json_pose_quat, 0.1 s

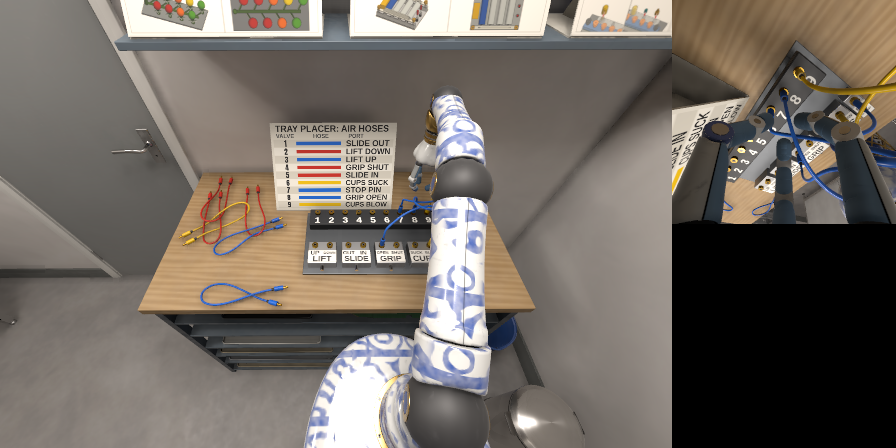R 657 -115 165, -9 2 -100, -99 -9 9, 27, tips 0 -21 147, 18 10 147, -19 11 147. Base. Head 0 50. Camera 20 150 735, 64 0 -77, 0 -100 0
{"arm": {"position": [0.657, -0.115, 0.165], "rotation": [0.022, 0.738, -0.673, -0.042], "gripper": 0.027, "thumb": [0.000, -0.021, 0.147], "index": [0.018, 0.010, 0.147], "middle": [-0.019, 0.011, 0.147]}, "base": [0.000, 0.000, 0.000], "head": [0.000, 0.873]}

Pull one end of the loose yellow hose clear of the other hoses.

{"arm": {"position": [0.657, -0.084, 0.206], "rotation": [-0.013, 0.792, -0.610, 0.008], "gripper": 0.030, "thumb": [0.000, -0.023, 0.147], "index": [0.020, 0.011, 0.147]}}
